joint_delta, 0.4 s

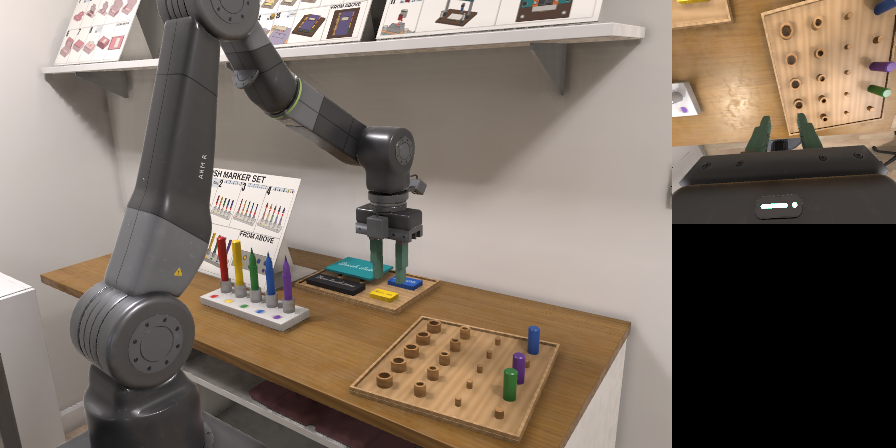R joints 4 29 91 0 60 -4, 506 -95 173, 0 0 -100, 1 -100 0, 38. Torso joints 480. Base. Camera -267 -615 529, 74 61 -27, 63 -78 -4

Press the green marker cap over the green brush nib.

R620538454496507383500 B500500500
